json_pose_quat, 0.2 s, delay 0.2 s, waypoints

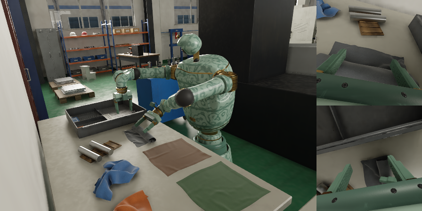R 578 -168 126, 0 0 -100, -100 0 0, 80. L 551 -5 54, 89 0 -45, 0 -100 -1, 100. Base. Camera 1020 1025 570, -48 -82 -32, -85 52 -7
{"right": {"position": [0.578, -0.168, 0.126], "rotation": [0.000, -0.707, 0.707, -0.002], "gripper": 0.080}, "left": {"position": [0.551, -0.005, 0.054], "rotation": [0.003, -0.851, 0.001, -0.525], "gripper": 0.100}, "base": [0.000, 0.000, 0.000]}

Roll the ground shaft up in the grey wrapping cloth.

{"right": {"position": [0.579, -0.167, 0.125], "rotation": [0.001, -0.707, 0.707, 0.003]}, "left": {"position": [0.547, -0.005, 0.046], "rotation": [0.001, -0.852, 0.000, -0.524]}}
